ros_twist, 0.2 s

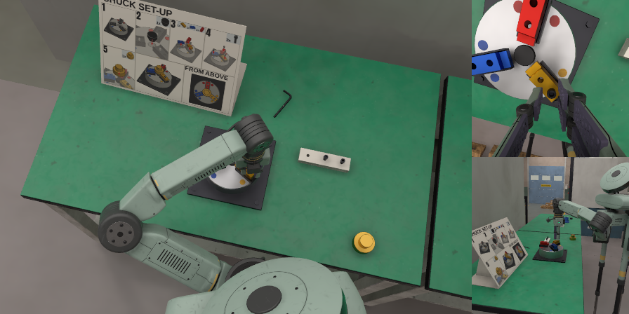R 545 -50 971, 0 0 -100, -4 -100 0, 22. Base. Camera 124 72 2256, 34 -7 -94, -16 -99 1

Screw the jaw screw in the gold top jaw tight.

twist: {linear: {x: -0.006, y: 0.001, z: -0.001}, angular: {x: 0.00, y: 0.00, z: 2.22}}
gripper: {position: 0.022}
cmd_vel: {linear: {x: 0.000, y: 0.000}, angular: {z: 0.00}}
